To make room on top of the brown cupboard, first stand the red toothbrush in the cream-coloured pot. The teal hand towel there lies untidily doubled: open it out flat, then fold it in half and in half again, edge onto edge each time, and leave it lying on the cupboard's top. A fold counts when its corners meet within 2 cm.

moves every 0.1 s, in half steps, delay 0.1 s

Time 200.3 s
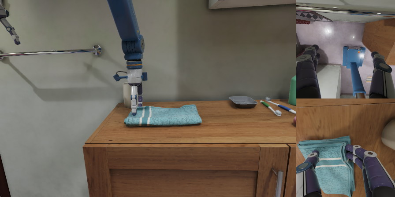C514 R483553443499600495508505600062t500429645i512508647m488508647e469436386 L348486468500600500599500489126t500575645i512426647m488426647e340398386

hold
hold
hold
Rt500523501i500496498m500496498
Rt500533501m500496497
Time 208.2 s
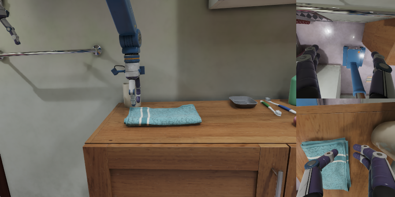C514 R481546448500600495508505600037t500473645i512526647m488526647e466434386 L348486468500600500599500489126t500575645i512426647m488426647e340398386

R511436459512506497500
R509456467510506498500
R507480486
hold
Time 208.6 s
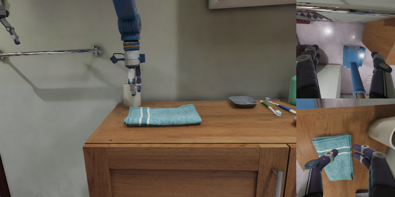C514 R482536442500600502511498599037t500473645i512526647m488526647e470418381 L348485467500600500599500489126t500575645i512426647m488426647e340398386

hold
R500498496
hold
R501478480t500488500i500512500m500512500
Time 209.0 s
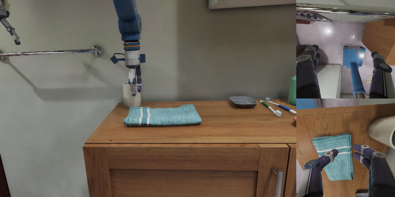C514 R482536443500600501511498599037t500473645i512526647m488526647e470418381 L348486468500600500599500489126t500575645i512426647m488426647e340398386

R500448460t500482500i500518500m500518500
R497424441t500484500i500516500m500516500
R496418429
R495424422
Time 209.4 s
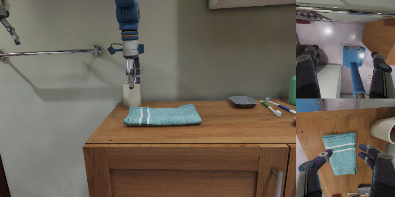C514 R481524433500600502511498599069t500456646i512543647m488543647e473404372 L348486468500600500599500489126t500575645i512426647m488426647e340398386

R495428418
R494436417
R492440412
R491446413
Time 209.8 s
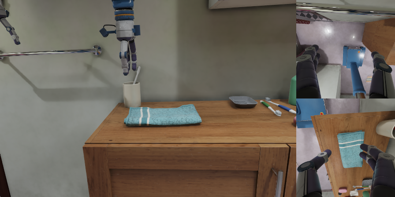C514 R479512420500600503511497599071t500455646i512544647m488544647e477393361 L348486467500600500599500489126t500575645i512426647m488426647e340398386

R491456418
R493468432
R496478449
R500488467
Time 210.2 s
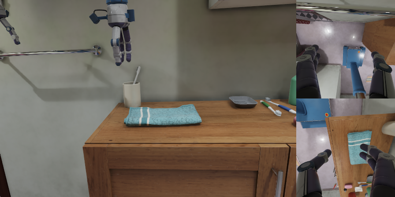C514 R476503405500600503511497599071t500455646i512544647m488544647e484384344 L348485467500600500599500489126t500575645i512426647m488426647e340398386

R503494479
hold
hold
hold
hold
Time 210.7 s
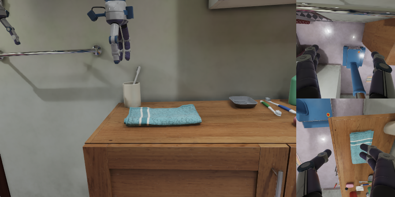C514 R476503404501600502511498599071t500455646i512544647m488544647e485384342 L348486467500600500599500489126t500575645i512426647m488426647e340398386

hold
R504500491
hold
hold
hold
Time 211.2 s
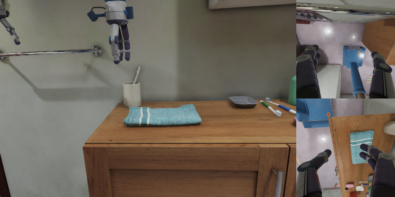C514 R476503404501600502511498599071t500455646i512544647m488544647e484384343 L348486468500600500599500489126t500575645i512426647m488426647e340398386

hold
hold
hold
hold
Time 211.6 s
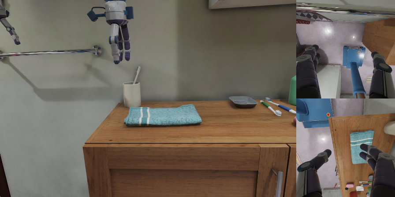C514 R476503403501600502511498599071t500455646i512544647m488544647e484384343 L348486467500600500599500489126t500575645i512426647m488426647e340398386

hold
hold
hold
hold
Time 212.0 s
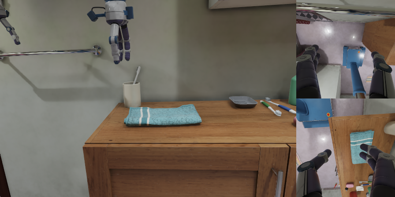C514 R476503404501600502511498599071t500455646i512544647m488544647e484384343 L348486468500600500599500489126t500575645i512426647m488426647e340398386

done
